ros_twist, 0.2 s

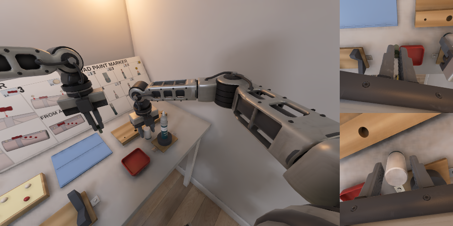R 496 -55 37, 0 0 -100, 31 -95 0, 46. L 473 108 153, -13 -3 -99, 20 -98 0, 9. Base. Head -20 38. Camera 121 -30 431, 74 -27 -62, -34 -94 0

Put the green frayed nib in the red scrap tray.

right_twist: {linear: {x: -0.002, y: -0.004, z: -0.001}, angular: {x: 0.00, y: 0.00, z: 0.00}}
right_gripper: {position: 0.006}
left_twist: {linear: {x: 0.000, y: 0.000, z: 0.000}, angular: {x: 0.00, y: 0.00, z: 0.00}}
left_gripper: {position: 0.000}
cmd_vel: {linear: {x: 0.000, y: 0.000}, angular: {z: 0.00}}
head: {pan: 0.00, tilt: 0.00}
